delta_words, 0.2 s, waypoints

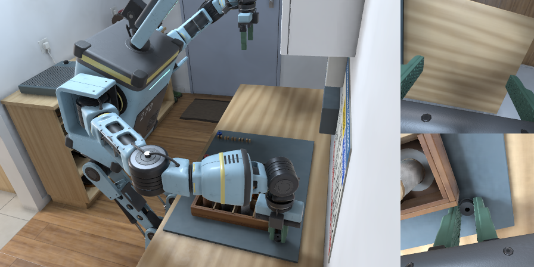R 140 726 580, 1 100 -1, 92 -1 -38, 19. L 152 442 1326, 0 100 0, 33 0 94, 110. Base. Camera 751, -5 55 83, 100 9 0

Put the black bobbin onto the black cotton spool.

R up 11 close 6 L right 0
